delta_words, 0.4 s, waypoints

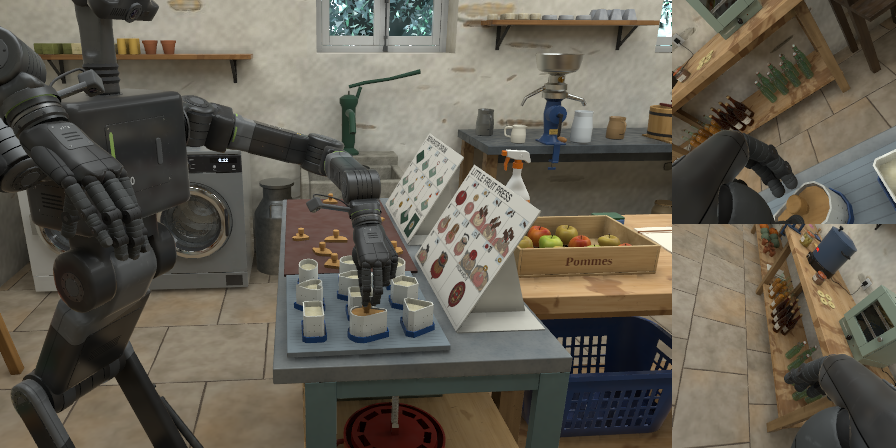R -278 225 627, 0 100 0, 89 0 -45, 96, tips 15 -12 123, 21 106 124, 4 106 125, -13 107 122, -28 104 102. L 62 482 999, 1 100 -2, -23 2 97, 23, tips 15 -28 124, 24 -65 125, 7 -66 125, -10 -42 59, -22 -40 54. Base. Camera 587, 0 32 95, 100 0 0

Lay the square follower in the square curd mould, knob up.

R right 0 L left 12 up 28 away 73 cw 4 open 9t500504500i500496500m500496500r500502506l501500506 B500500500
